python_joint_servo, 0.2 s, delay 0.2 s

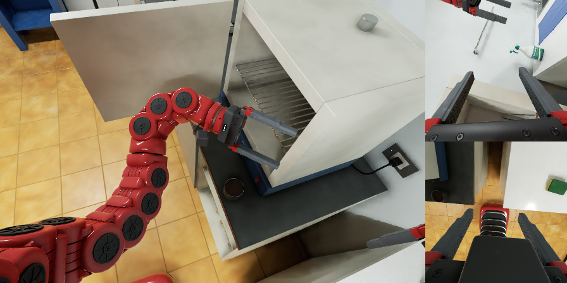R joints 15 37 -22 4 16 -40 35, 648 25 394, 0 0 -100, 0 -100 0, 80. L joints 73 8 -19 21 -113 39 -132, 595 288 375, 65 -75 5, -26 -28 -92, 80. Torso joints 879. Camera 344 126 785, 24 46 -85, 94 -34 8
right.servo_j([0.261, 0.641, -0.380, 0.066, 0.276, -0.693, 0.604])
right.gripper.move(0.080)
left.servo_j([1.272, 0.145, -0.338, 0.374, -1.976, 0.673, -2.310])
left.gripper.move(0.080)
torso.move(0.879)

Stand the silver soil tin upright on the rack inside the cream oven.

right.servo_j([0.271, 0.638, -0.387, 0.067, 0.271, -0.691, 0.606])
left.servo_j([1.092, 0.107, -0.133, 0.418, -1.776, 0.604, -2.060])
torso.move(0.882)
